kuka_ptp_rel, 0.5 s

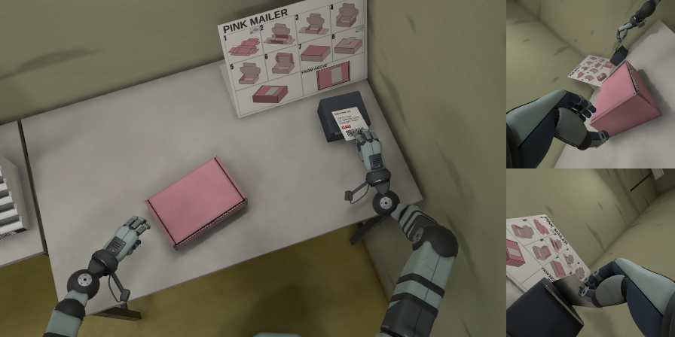R joints 89 57 10 69 -74 43 -71, 586 -526 914, 86 -20 -47, 46 -10 88, 0, tips 13 35 104, 19 42 105, 3 42 105, -11 41 102. L joints 103 36 38 82 -21 -17 -80, 608 104 903, 25 -40 -88, -45 76 -47, 36, tips 13 -15 104, 17 -64 105, 3 -64 105, -11 -64 102. Torso joints 714. Base. Camera 258 -30 2143, 29 -15 -95, -46 -89 0

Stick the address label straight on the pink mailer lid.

R: PTP_REL {A1 3.33, A2 1.21, A3 -1.53, A4 3.26, A5 -0.56, A6 -0.86, A7 -2.18}
R: SET_ring({ring_x 0.0, ring_y -0.4, ring_z -1.0})
